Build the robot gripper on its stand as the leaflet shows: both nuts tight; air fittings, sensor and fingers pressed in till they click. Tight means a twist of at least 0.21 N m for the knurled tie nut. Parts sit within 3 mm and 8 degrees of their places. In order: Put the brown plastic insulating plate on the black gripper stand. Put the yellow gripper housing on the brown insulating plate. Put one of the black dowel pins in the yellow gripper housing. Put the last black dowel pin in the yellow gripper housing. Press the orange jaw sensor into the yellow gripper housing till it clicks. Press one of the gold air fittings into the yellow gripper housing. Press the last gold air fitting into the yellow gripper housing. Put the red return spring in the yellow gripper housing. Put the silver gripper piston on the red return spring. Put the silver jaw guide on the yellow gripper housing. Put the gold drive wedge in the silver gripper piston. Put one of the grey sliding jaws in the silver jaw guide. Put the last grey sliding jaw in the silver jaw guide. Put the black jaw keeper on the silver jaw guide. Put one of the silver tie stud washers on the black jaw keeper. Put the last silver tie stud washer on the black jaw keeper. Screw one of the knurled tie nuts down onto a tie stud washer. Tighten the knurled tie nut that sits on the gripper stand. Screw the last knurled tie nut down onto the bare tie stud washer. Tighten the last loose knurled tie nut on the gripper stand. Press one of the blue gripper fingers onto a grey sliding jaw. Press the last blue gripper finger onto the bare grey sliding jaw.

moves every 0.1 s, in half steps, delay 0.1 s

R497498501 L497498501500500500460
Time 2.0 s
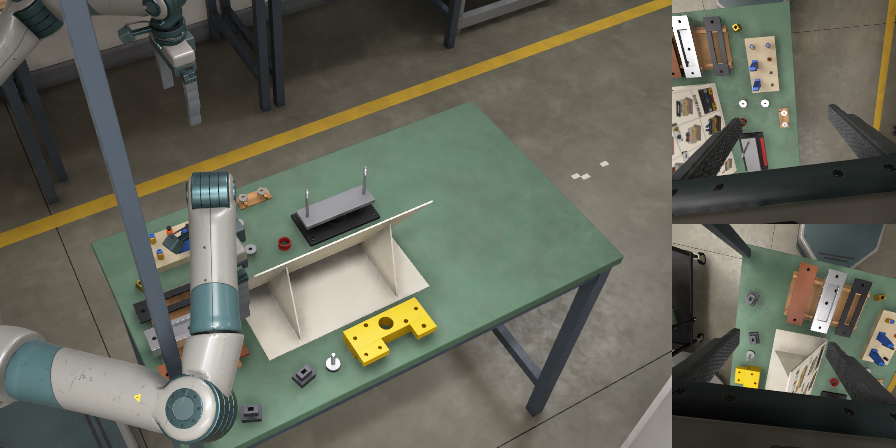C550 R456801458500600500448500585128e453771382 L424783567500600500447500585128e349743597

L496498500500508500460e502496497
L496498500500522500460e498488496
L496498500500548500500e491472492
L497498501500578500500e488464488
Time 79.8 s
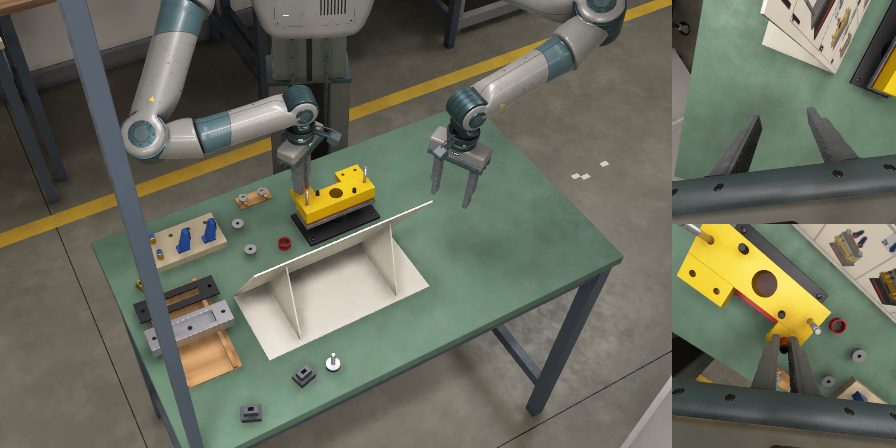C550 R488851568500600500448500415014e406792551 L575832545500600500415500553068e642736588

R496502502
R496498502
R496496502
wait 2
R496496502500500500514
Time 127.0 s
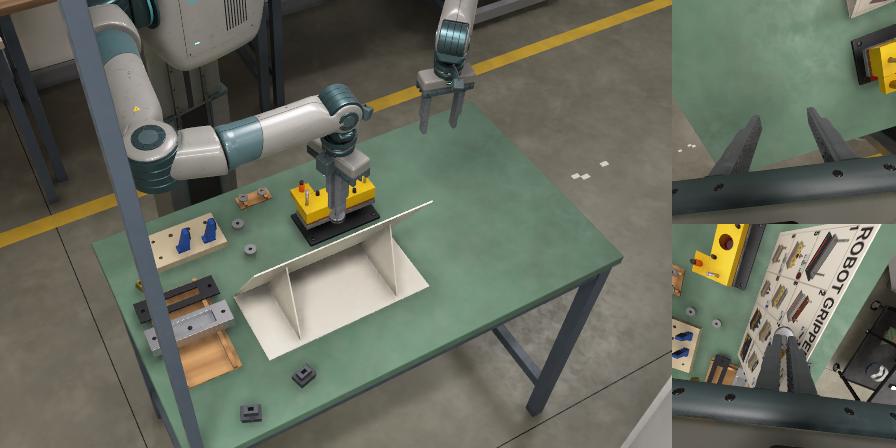C550 R509804513500600499569499427008e429738483 L572831603499600500404499471068e584736683

R499598639
R499598639
R499596639
R498596636
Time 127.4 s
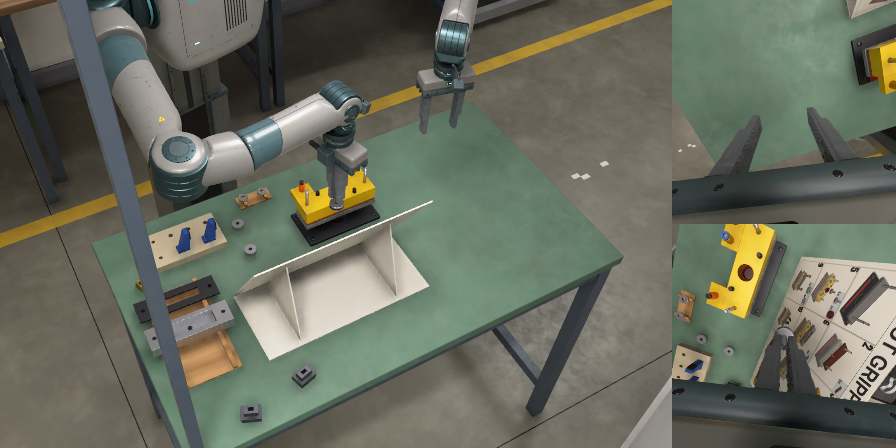C550 R509818533500600499569499427008e438750489 L572831603499600500404499471068e584736683

R499592630
R499584618
R497566594
R498546566
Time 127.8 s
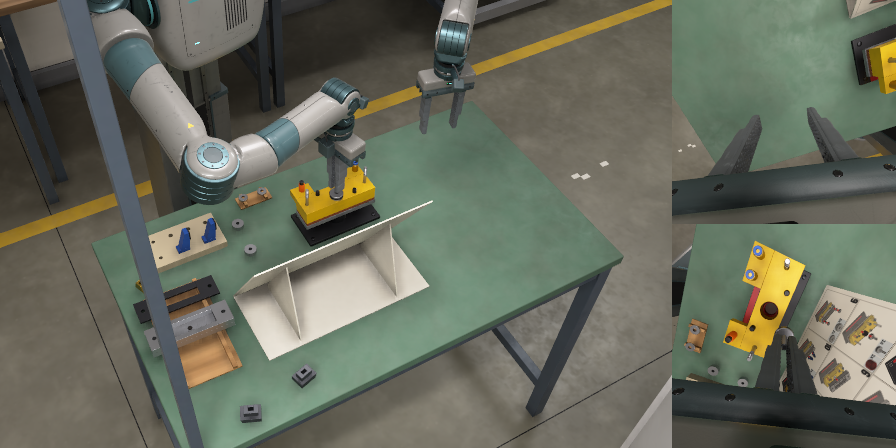C550 R509836557500600500569500427008e449762499 L572831603499600500404499471068e584736683

R497524536
R497510517502500501500
hold
hold
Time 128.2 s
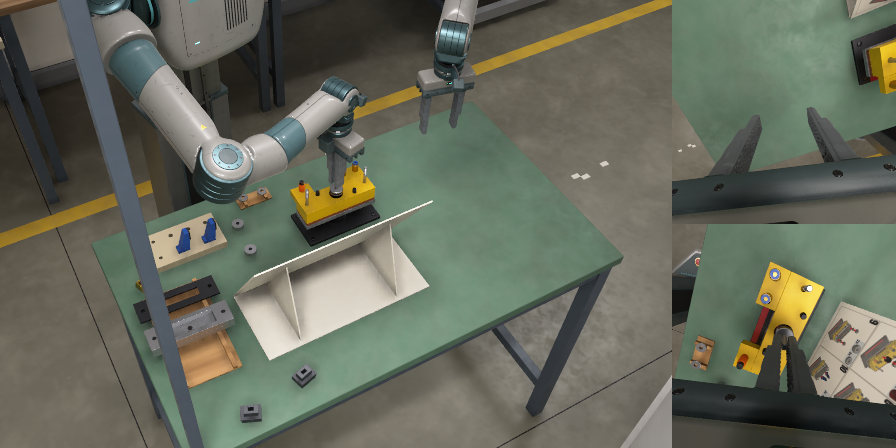C550 R509842566500600500569500427008e452767503 L572831603499600500404499471068e584736683

hold
R497498501
R497500501499500497500
R497504501
R497506501 L497498501
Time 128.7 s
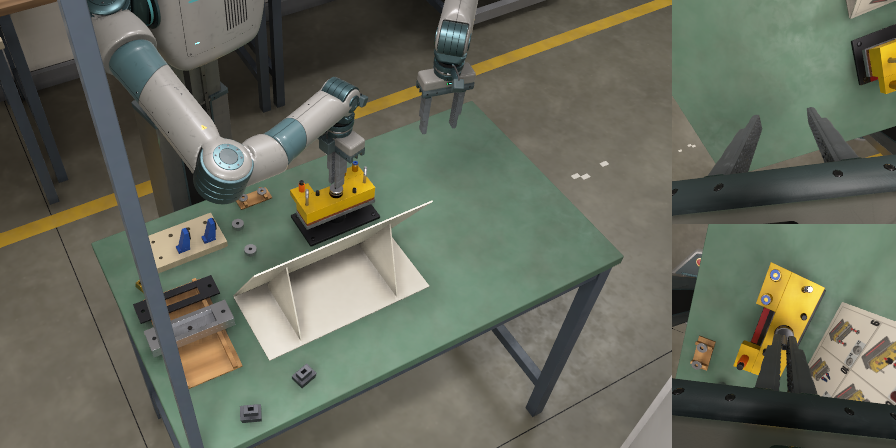C550 R509843566500600500569500427008e453767503 L572831603499600500404499471068e584736683

R496506500500500500500
R496506500
R497508501
R497508501
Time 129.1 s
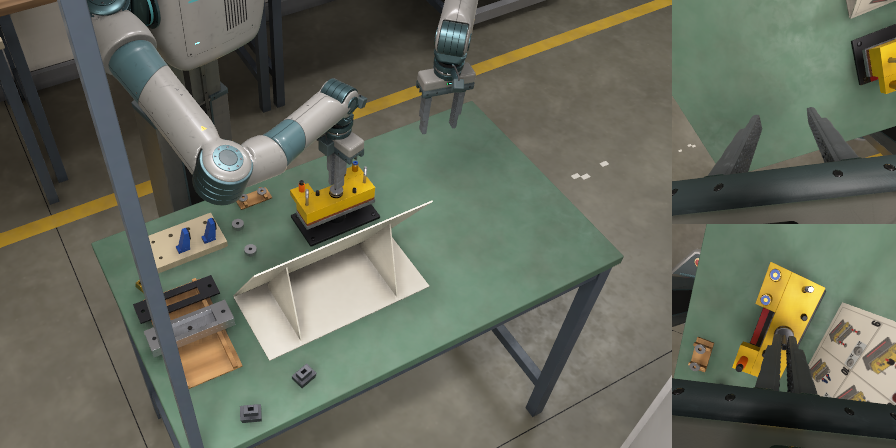C550 R509844566500600500569500427008e452768503 L572832603499600500404499471068e584736683

hold
R497502501
hold
hold
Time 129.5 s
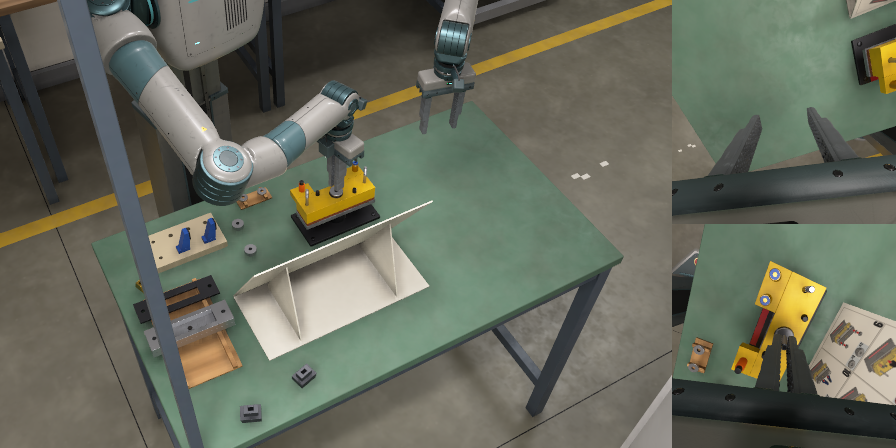C550 R509845566500600500569500427008e452768504 L572832603499600500404499471068e584736683

hold
R497504501
R497508501
R497512501
R497512501
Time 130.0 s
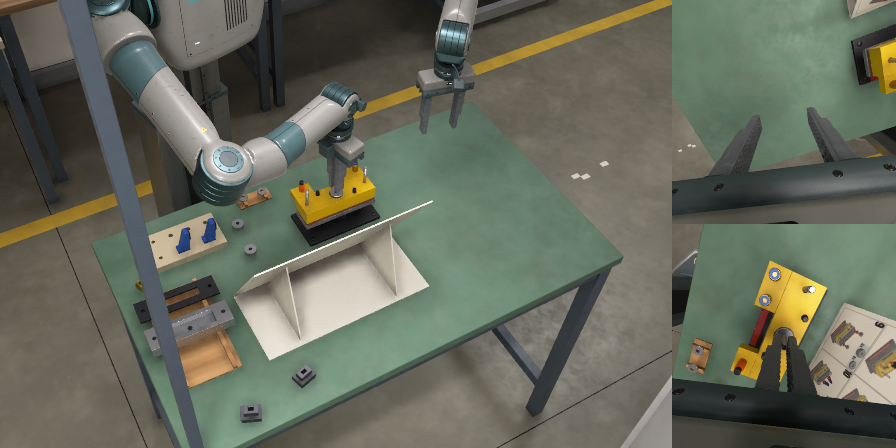C550 R509846566500600500569500427008e452769504 L572832603499600500404499471068e584736683

R497510501
R497508501
hold
hold
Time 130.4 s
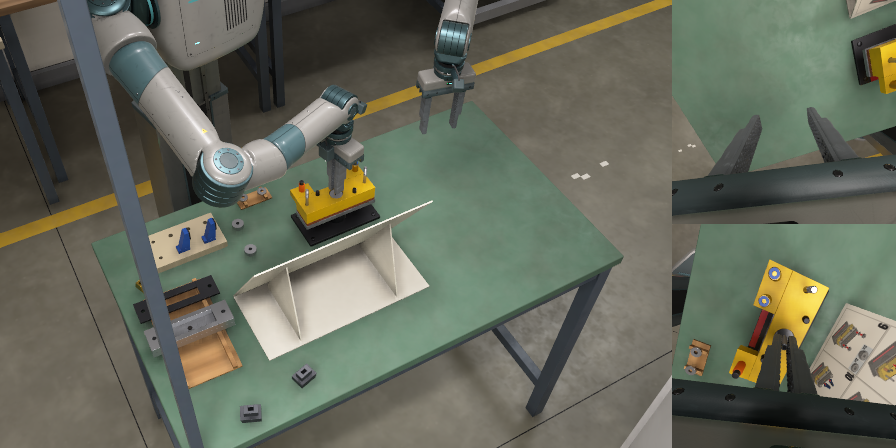C550 R509848566500600500569500427008e452770504 L572832603499600500404499471068e584736683

hold
R498500499500500500515
R498500499500500500513
hold
R497498501
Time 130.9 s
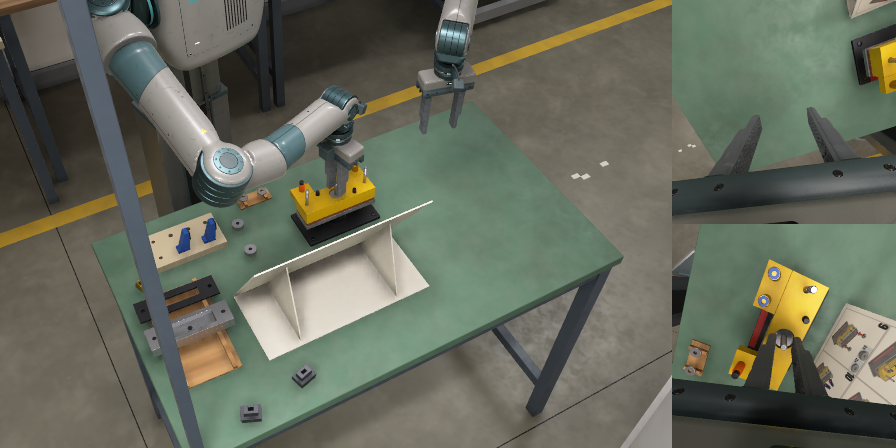C550 R509848566500600500569500427021e452770504 L572832603499600500404499471068e584736683

R494490499
R491478495
R481454484500502500500
R469428470500504500500
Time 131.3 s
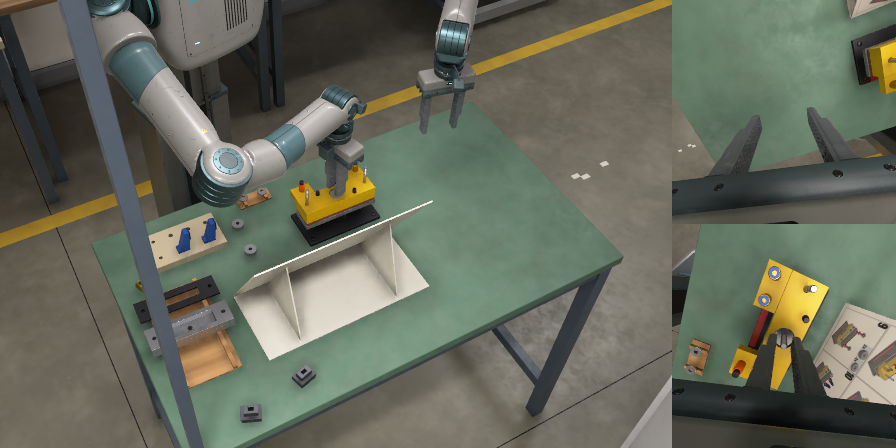C550 R509847566500600500569500427021e452770504 L572832603499600500404499471068e584736683

R447418448500506500500
R423430422500508500500e419446428
R402454402500510500500
R392478389500510500500
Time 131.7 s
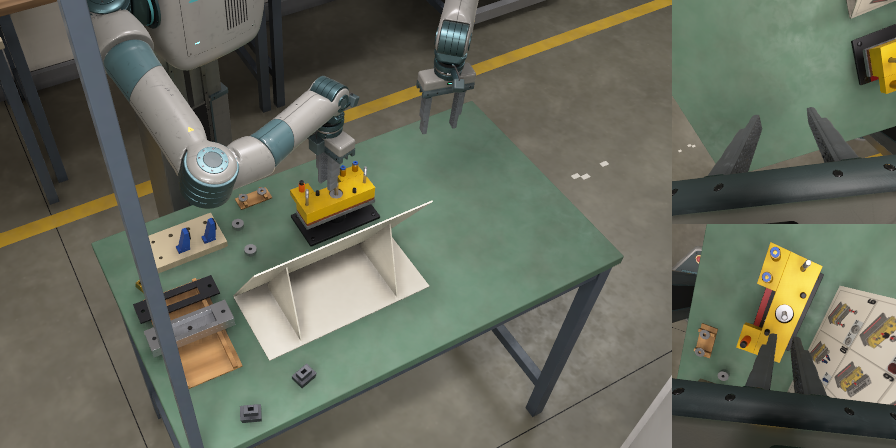C550 R504837560501600500567500426021e444762496 L573832603499600500404499471068e584736683

R387494386500510500540
R386502383499510502540
R386504383499512502535
R386506383501512503500
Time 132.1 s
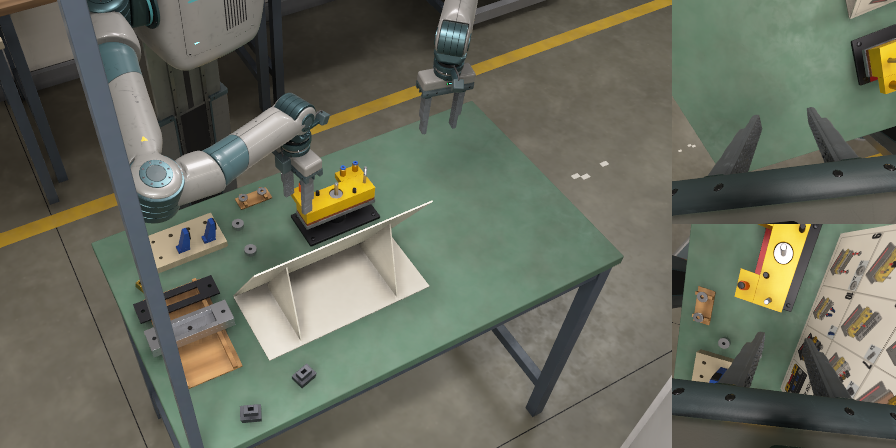C550 R485834540501600500562499422062e421758483 L572831603499600500404499471068e584736683

R385506385501512503500e337474468
R385506385500512500500
R386506383500512500500
R386506383500512500500
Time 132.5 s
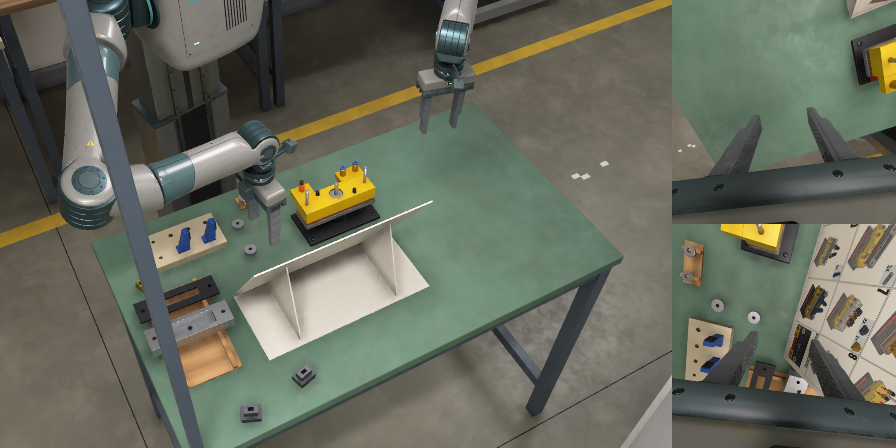C550 R466835520500600500557500418076e394755477 L572832603499600500404499471068e584736683

R389518385499512502500
R393538390499510502500
R400564398499510502500e392500521
R408586405498510499500
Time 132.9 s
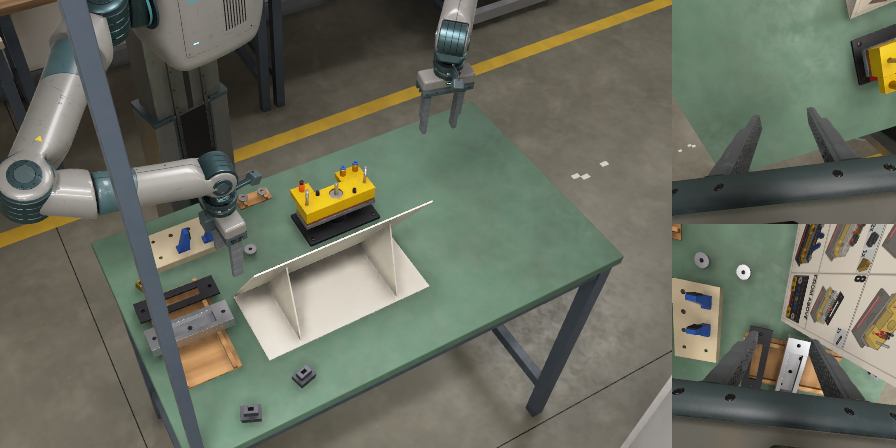C550 R449838501500600501551500414076e368752479 L572831603499600500404499471068e584736683

R416596415498508499500
R422596423498508499500
R434582435497506501500
R452562452
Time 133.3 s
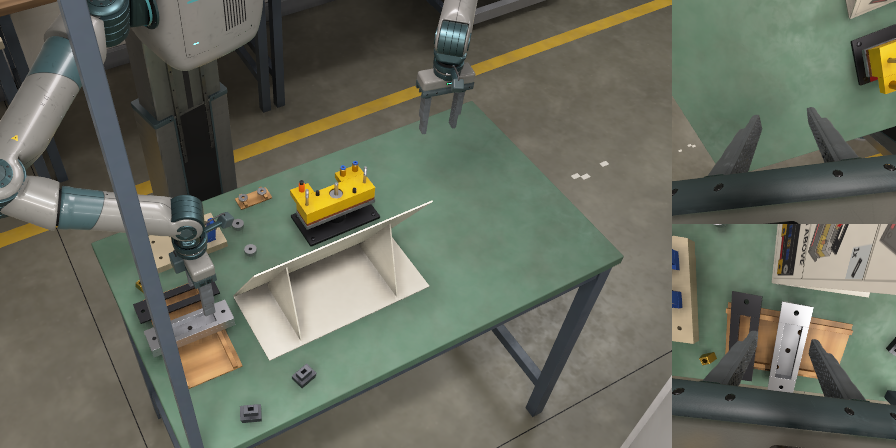C550 R434853486501600501547500412076e355755483 L572831603499600500404499471068e584736683

R469538470
R485518486498502499500
hold
hold
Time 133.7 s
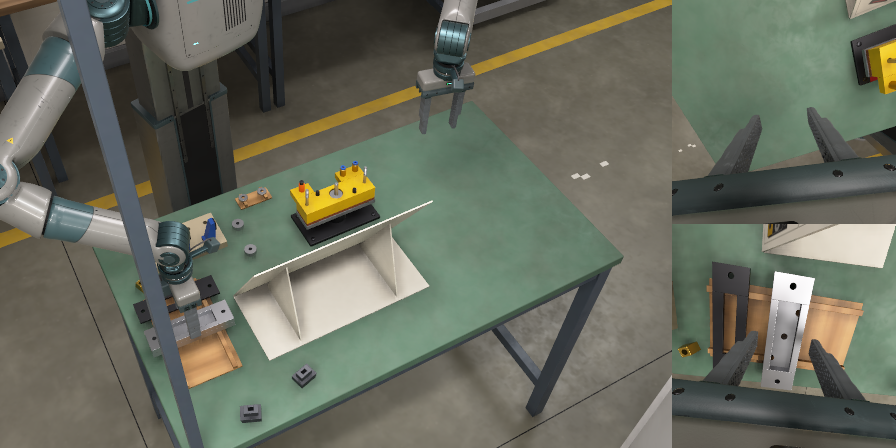C550 R428861479500600500545500411076e351757484 L572831603499600500404499471068e584736683

R499498502500500500500
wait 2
R502504501
R502512501
R502522501
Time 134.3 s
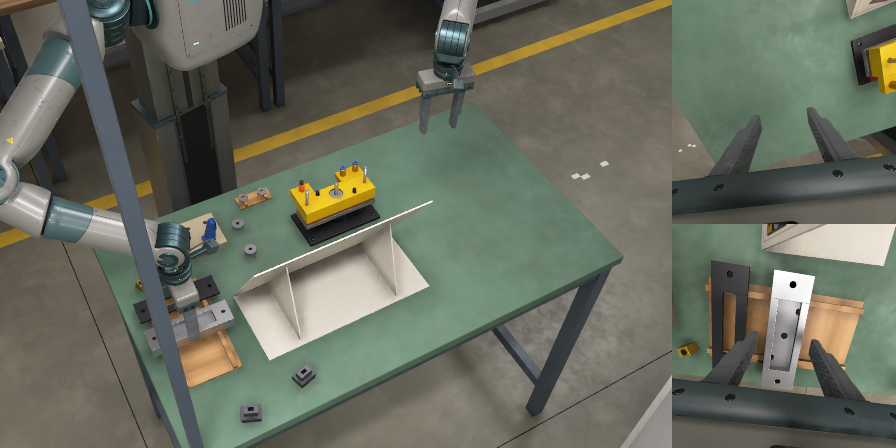C550 R428862479500600500545500411076e351757484 L572831603499600500404499471068e584736683

R499528502
R499528502
R499526502
R499518502
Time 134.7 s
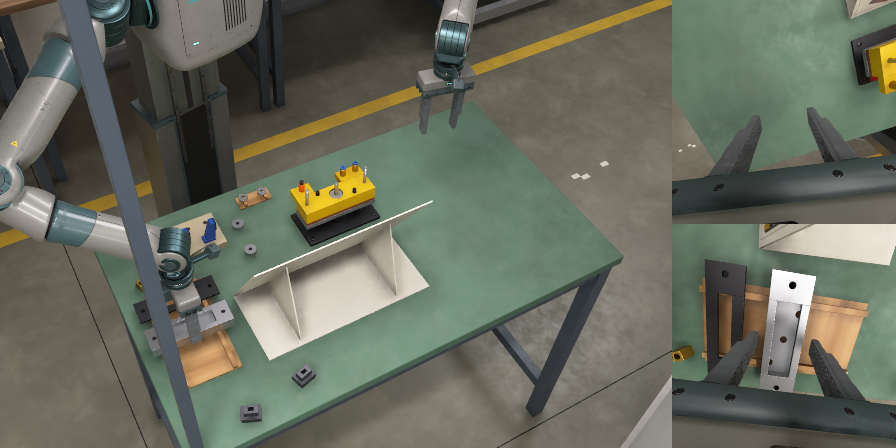C550 R428866479500600500545500411076e353759484 L572831603499600500404499471068e584736683

R499512502
hold
hold
hold
